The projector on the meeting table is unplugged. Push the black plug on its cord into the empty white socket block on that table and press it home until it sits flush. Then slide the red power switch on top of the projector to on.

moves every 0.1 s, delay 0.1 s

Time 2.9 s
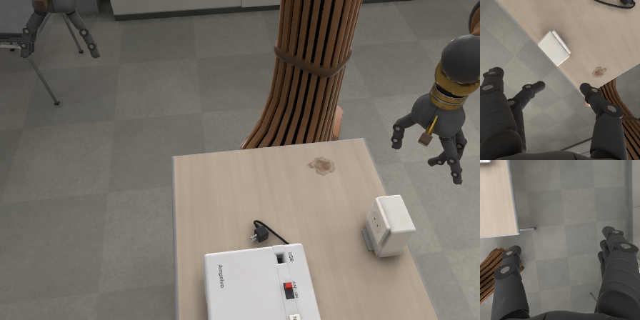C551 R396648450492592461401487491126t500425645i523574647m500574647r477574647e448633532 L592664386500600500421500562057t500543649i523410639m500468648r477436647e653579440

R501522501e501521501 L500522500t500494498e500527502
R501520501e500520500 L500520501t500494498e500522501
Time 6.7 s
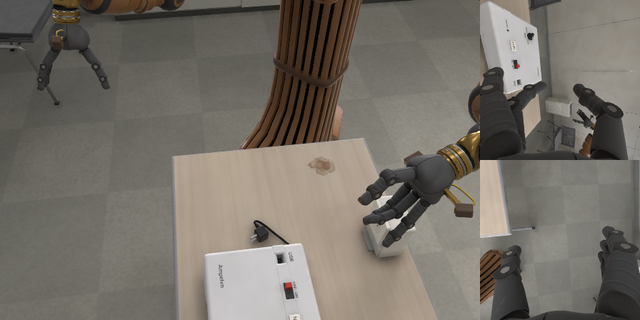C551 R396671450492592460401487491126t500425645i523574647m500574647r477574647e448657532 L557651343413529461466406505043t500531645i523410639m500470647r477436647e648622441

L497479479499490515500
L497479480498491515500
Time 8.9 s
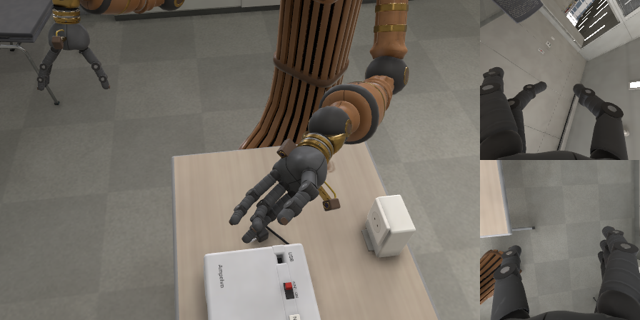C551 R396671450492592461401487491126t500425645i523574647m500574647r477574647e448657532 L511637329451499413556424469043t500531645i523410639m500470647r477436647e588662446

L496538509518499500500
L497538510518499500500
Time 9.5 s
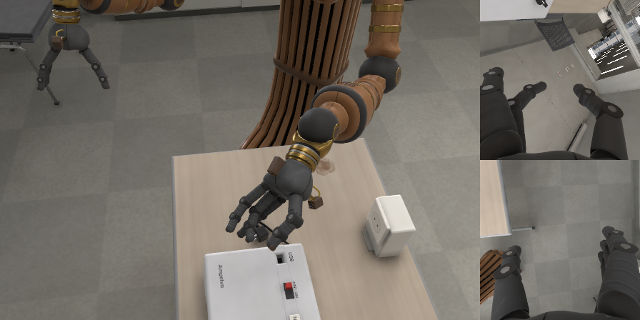C551 R396671450492592461401487491126t500425645i523574647m500574647r477574647e448657532 L509664337453535419557442442043t500531645i523410639m500470647r477436647e586666451

L501538519518499498500
L502538521518499498500
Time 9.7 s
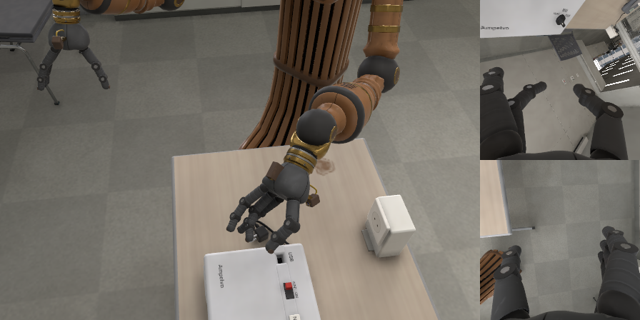C551 R396671450492592461401487491126t500425645i523574647m500574647r477574647e448657532 L509673342454547424557450435043t500531645i523410639m500470647r477436647e586667453

L503537524518499498500
L504536526518499498500
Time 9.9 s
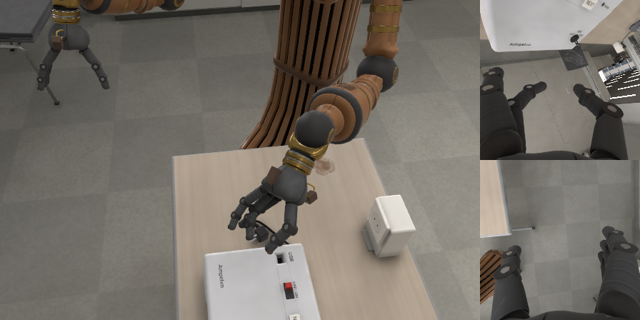C551 R396671450492592461401487491126t500425645i523574647m500574647r477574647e448657532 L510682347456557431557458429043t500531645i523410639m500470647r477436647e586668455

L504535527518499498500
L505535528518500497500
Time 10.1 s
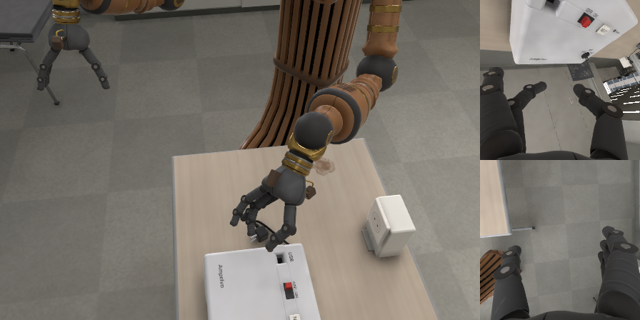C551 R396671450492592461401487491126t500425645i523574647m500574647r477574647e448657532 L511690354457567439557467424043t500531645i523410639m500470647r477436647e586669456

L507533529518500497500
L507531531518499497500
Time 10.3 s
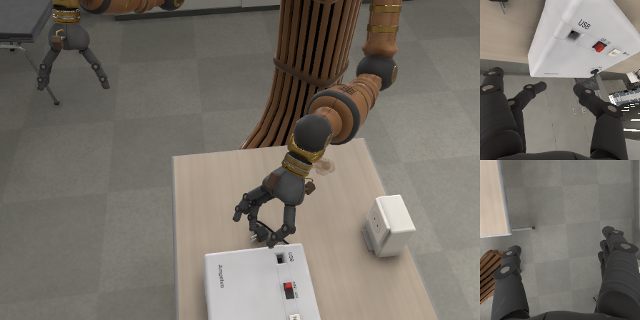C551 R396671450492592461401487491126t500425645i523574647m500574647r477574647e448657532 L512696359459573446556474421043t500531645i523410639m500470647r477436647e587669457

L508529532518499496500
L508527532517500496500
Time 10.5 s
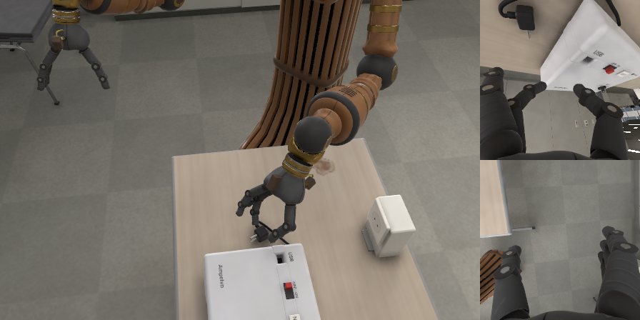C551 R396671450492592461401487491126t500425645i523574647m500574647r477574647e448657532 L515705368462583459557486419043t500531645i523410639m500470647r477436647e587670459

L508523530515500497500
L508519526513500497500
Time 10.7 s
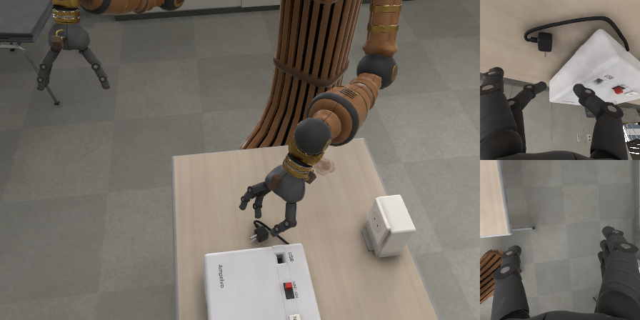C551 R396671450492592461401487491126t500425645i523574647m500574647r477574647e448657532 L516709373463587467556492418043t500531645i523410639m500470647r477436647e588671460

L507515522511500497500
L505512518509500497500
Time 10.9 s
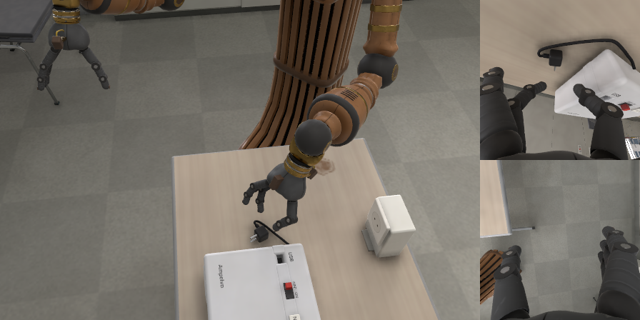C551 R396671450492592461401487491126t500425645i523574647m500574647r477574647e448657532 L518713379466591475556499417043t500531645i523410639m500470647r477436647e589671461

L503506510505500498500
L501501503502500500500
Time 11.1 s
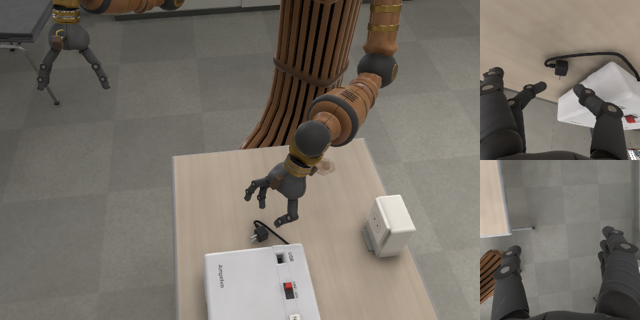C551 R396671450492592461401487491126t500425645i523574647m500574647r477574647e448657532 L519716383467593481556503417043t500531645i523410639m500470647r477436647e589671462

hold
hold
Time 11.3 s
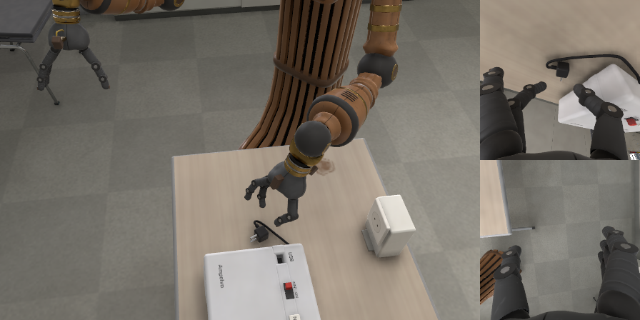C551 R396671450492592461401487491126t500425645i523574647m500574647r477574647e448657532 L519716383467593481556503417043t500531645i523410639m500470647r477436647e589671462

L496510497
L492520494
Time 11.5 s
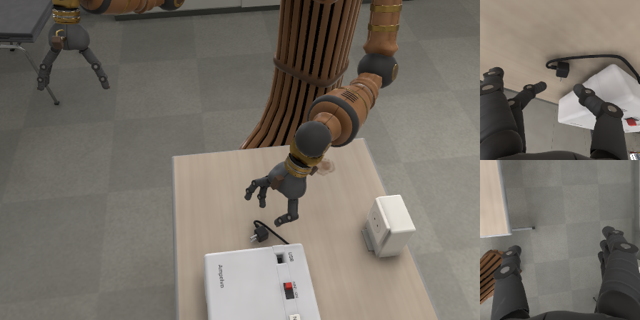C551 R396670450492592460401487491126t500425645i523574647m500574647r477574647e448657532 L518718382467593481556503417043t500531645i523410639m500470647r477436647e588671462

L490524493
L490523494499499500500
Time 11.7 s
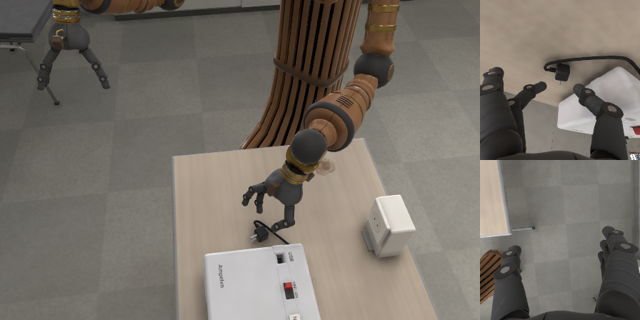C551 R396671450492592460401487491126t500425645i523574647m500574647r477574647e448657532 L516723381467593481556504417043t500531645i523410639m500470647r477436647e584671462

L492519495
L494514497
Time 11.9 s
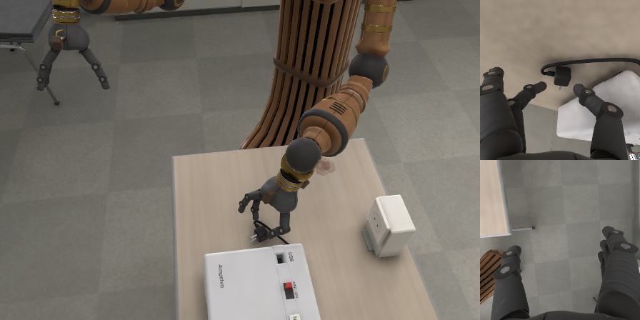C551 R396671450492592461401487491126t500425645i523574647m500574647r477574647e448657532 L514727380467592481557503418043t500531645i523410639m500470647r477436647e583671462

L497510498
L499506499
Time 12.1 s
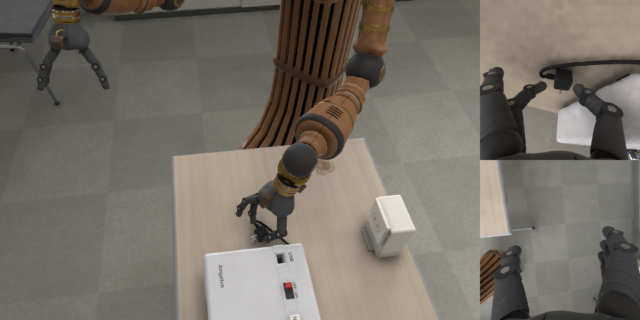C551 R396671450492592460401487491126t500425645i523574647m500574647r477574647e448657532 L513730379467592480557503418043t500531645i523410639m500470647r477436647e580671461

L499502499
L500501500
